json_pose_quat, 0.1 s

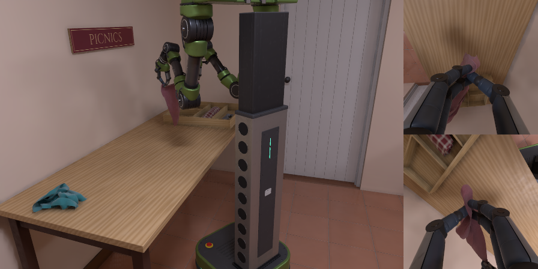R 560 -105 389, 17 6 -98, -98 12 -16, 0, tips 0 -9 145, 12 3 146, -12 2 148. L 560 129 389, 18 -13 -97, 89 44 10, 0, tips 0 1 145, 12 -6 147, -12 -1 147. Base. Camera -1062 1073 726, 75 -56 -34, -61 -79 -3
{"right": {"position": [0.560, -0.105, 0.389], "rotation": [0.085, -0.664, 0.742, -0.033], "gripper": 0.000, "thumb": [0.000, -0.009, 0.145], "index": [0.012, 0.003, 0.146], "middle": [-0.012, 0.002, 0.148]}, "left": {"position": [0.560, 0.129, 0.389], "rotation": [0.111, 0.528, 0.842, -0.010], "gripper": 0.000, "thumb": [0.000, 0.001, 0.145], "index": [0.012, -0.006, 0.147], "middle": [-0.012, -0.001, 0.147]}, "base": [0.000, 0.000, 0.000]}

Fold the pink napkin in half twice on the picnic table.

{"right": {"position": [0.562, -0.106, 0.388], "rotation": [0.084, -0.663, 0.743, -0.035], "thumb": [0.000, 0.009, 0.135], "index": [0.012, -0.012, 0.139], "middle": [-0.012, -0.014, 0.139]}, "left": {"position": [0.561, 0.130, 0.388], "rotation": [0.110, 0.528, 0.842, -0.010], "thumb": [0.000, -0.017, 0.135], "index": [0.012, 0.010, 0.139], "middle": [-0.012, 0.015, 0.138]}, "base": [-0.026, 0.053, -0.081]}
